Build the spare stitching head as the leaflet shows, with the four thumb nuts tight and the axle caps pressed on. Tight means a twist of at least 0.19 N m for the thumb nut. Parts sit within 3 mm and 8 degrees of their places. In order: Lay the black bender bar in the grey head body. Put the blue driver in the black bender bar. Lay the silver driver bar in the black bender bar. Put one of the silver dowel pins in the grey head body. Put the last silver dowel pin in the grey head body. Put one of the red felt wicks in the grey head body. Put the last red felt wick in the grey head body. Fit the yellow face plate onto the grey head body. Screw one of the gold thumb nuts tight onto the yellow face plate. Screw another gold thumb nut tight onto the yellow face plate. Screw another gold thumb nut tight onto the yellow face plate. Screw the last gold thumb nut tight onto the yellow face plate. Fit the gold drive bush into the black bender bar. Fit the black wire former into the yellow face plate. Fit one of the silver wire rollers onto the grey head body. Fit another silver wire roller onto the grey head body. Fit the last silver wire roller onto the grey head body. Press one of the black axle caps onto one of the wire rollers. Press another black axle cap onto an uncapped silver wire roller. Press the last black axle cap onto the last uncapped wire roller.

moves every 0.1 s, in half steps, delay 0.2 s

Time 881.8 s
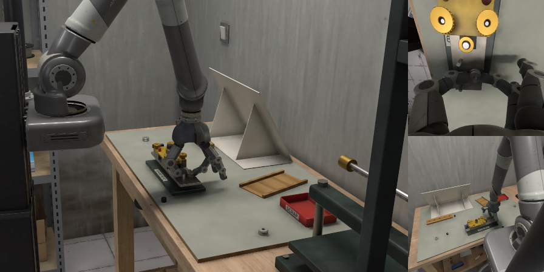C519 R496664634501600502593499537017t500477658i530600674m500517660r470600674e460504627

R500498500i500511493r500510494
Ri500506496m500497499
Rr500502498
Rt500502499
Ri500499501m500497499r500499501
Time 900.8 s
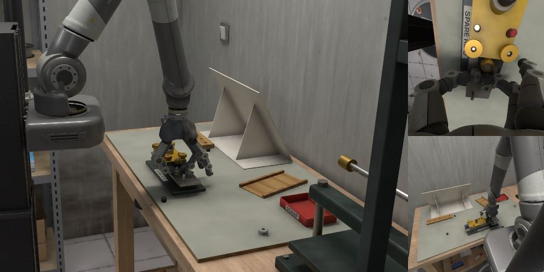C519 R486663638500600502589499545019t500477658i530598675m500519660r470595676e455501629

Ri500515491r500519490
R500500500i500520487r500519489
Ri500516489r500515490
Ri500512491r500511492
Ri500507494r500509492
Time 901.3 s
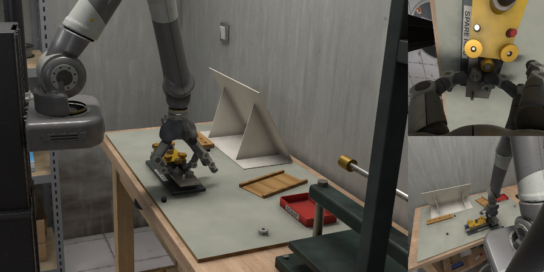C519 R486663638500600502589499545034t500470658i530617664m500528660r470615665e455501629

Ri500504496
Ri500502498r500505496
Ri500505496
Ri500505496
Ri500503497r500504496
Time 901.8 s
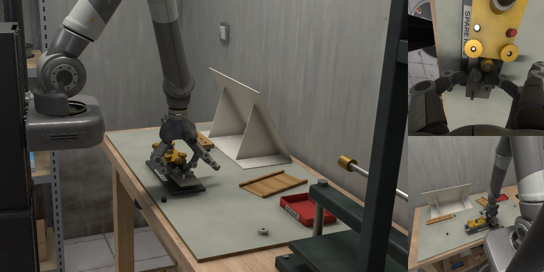C519 R486663638500600502589499545035t500469658i530622660m500528660r470621660e455501629

hold
R500498500i500501499r500503497
R500496500i500503497r500503497
R500492500
R500486500
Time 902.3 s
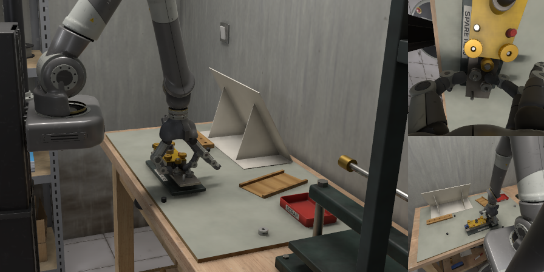C519 R487663638500600502589499545035t500469658i530623659m500528660r470621660e455501629

R500482500
R500478500r500503497
R500480500
hold
Rr500503497
